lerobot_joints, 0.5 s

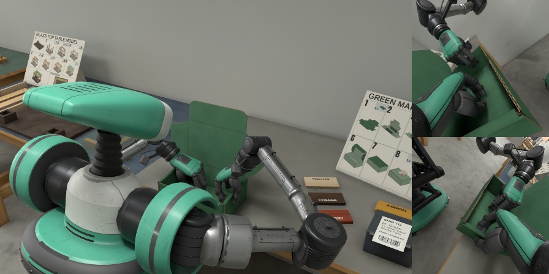R joints 82 49 -64 112 95 -80 -35, 454 -99 854, 1 -17 -99, -6 98 -17, 13, tips 16 36 123, 23 63 125, 6 64 125, -10 42 59, -22 40 53. L joints 44 36 -30 114 80 -76 -40, 468 49 820, 8 -20 -98, -7 98 -21, 10, tips 15 -35 124, 24 -60 125, 6 -60 125, -10 -40 66, -22 -39 60. Torso joints 154. Base. Camera -417 -610 1629, 72 50 -48, 56 -83 -2
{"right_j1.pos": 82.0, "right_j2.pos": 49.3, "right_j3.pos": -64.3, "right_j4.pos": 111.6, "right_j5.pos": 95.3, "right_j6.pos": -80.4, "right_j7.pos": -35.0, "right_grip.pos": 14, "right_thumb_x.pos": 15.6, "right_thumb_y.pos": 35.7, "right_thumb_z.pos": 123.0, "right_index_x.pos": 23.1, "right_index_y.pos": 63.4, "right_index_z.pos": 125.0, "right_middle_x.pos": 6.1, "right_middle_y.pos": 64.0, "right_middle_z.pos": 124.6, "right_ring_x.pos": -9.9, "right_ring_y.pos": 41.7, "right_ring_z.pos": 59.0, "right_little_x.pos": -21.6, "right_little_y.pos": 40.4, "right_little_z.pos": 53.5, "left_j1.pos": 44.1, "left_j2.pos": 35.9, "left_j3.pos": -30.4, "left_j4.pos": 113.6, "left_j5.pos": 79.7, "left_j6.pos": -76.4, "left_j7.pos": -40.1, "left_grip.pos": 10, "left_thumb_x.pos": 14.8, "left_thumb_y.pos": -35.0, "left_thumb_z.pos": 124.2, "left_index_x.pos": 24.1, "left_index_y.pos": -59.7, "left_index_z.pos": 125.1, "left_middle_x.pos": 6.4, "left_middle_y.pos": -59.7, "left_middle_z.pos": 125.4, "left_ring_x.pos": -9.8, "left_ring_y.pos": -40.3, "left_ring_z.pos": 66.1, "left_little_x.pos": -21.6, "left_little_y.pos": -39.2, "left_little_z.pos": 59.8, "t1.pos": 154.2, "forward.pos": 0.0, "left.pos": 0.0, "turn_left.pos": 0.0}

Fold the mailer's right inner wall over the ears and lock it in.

{"right_j1.pos": 82.2, "right_j2.pos": 48.9, "right_j3.pos": -64.4, "right_j4.pos": 111.1, "right_j5.pos": 95.3, "right_j6.pos": -80.7, "right_j7.pos": -35.1, "right_grip.pos": 0, "right_thumb_x.pos": 18.9, "right_thumb_y.pos": 69.0, "right_thumb_z.pos": 107.3, "right_index_x.pos": 20.5, "right_index_y.pos": 44.3, "right_index_z.pos": 118.0, "right_middle_x.pos": 5.0, "right_middle_y.pos": 47.5, "right_middle_z.pos": 118.1, "right_ring_x.pos": -9.9, "right_ring_y.pos": 42.7, "right_ring_z.pos": 57.9, "right_little_x.pos": -20.8, "right_little_y.pos": 41.1, "right_little_z.pos": 51.8, "left_j1.pos": 43.0, "left_j2.pos": 35.7, "left_j3.pos": -30.8, "left_j4.pos": 112.7, "left_j5.pos": 79.5, "left_j6.pos": -75.6, "left_j7.pos": -41.3, "left_grip.pos": 24, "left_thumb_x.pos": 16.8, "left_thumb_y.pos": -22.4, "left_thumb_z.pos": 126.9, "left_index_x.pos": 24.2, "left_index_y.pos": -59.9, "left_index_z.pos": 125.2, "left_middle_x.pos": 6.4, "left_middle_y.pos": -59.8, "left_middle_z.pos": 125.5, "left_ring_x.pos": -9.9, "left_ring_y.pos": -40.9, "left_ring_z.pos": 65.9, "left_little_x.pos": -21.2, "left_little_y.pos": -38.5, "left_little_z.pos": 59.2, "t1.pos": 153.4, "forward.pos": 0.0, "left.pos": 0.0, "turn_left.pos": 0.0}
